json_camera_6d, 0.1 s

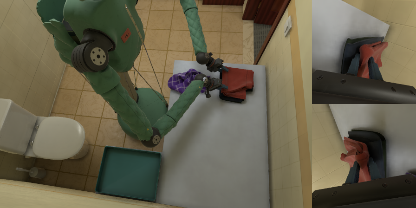R 466 -107 1607, 86 21 47, -51 26 82, 24. L 485 -232 1656, 84 36 42, 52 -26 -82, 24. Base. Camera 1547, -11 -38 -92
{"right": {"position": [0.466, -0.107, 1.607], "rotation": [-0.047, 0.943, -0.330, -0.515, 0.261, 0.817], "gripper": 0.024}, "left": {"position": [0.485, -0.232, 1.656], "rotation": [0.186, -0.897, 0.400, 0.517, -0.257, -0.816], "gripper": 0.024}, "base": [0.000, 0.000, 0.000]}

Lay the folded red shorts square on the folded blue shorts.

{"right": {"position": [0.455, -0.108, 1.607], "rotation": [-0.047, 0.943, -0.330, -0.515, 0.261, 0.817], "gripper": 0.024}, "left": {"position": [0.474, -0.234, 1.657], "rotation": [0.186, -0.897, 0.401, 0.518, -0.257, -0.816], "gripper": 0.023}, "base": [0.000, 0.000, 0.000]}
